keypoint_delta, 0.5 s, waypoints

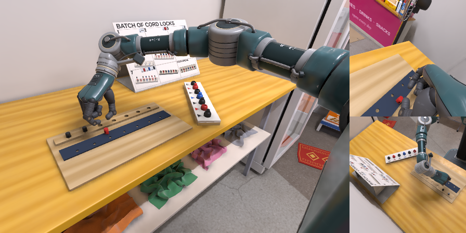R -192 315 449, 8 98 -16, -47 -11 -88, 11, tips 18 29 106, 18 65 108, 7 43 74, -10 40 66, -21 39 59. Base. Camera 367, 2 53 84, 100 -4 0

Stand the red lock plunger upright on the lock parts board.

R507504483469502536502507528t500500500m500500500r500500500l500500500 B500500500
